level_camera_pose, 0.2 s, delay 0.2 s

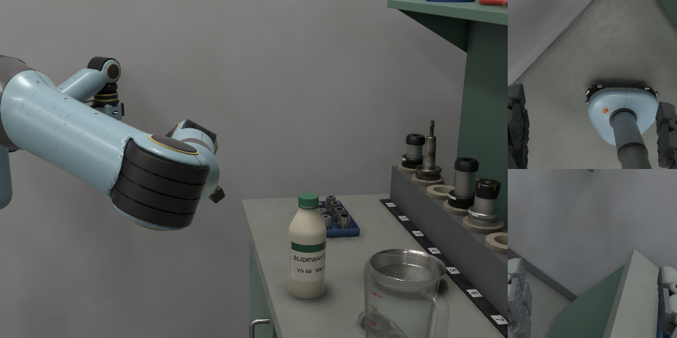R -158 358 1199, -25 40 88, 71 -54 45, 104. L -390 465 1646, 0 100 0, 79 0 -62, 104. Camera 599, 0 29 96, 100 0 0
R461589550475540588571446545104 L403616661500600500579500438104

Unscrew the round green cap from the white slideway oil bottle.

R468606542502525597598482503104 L402616661
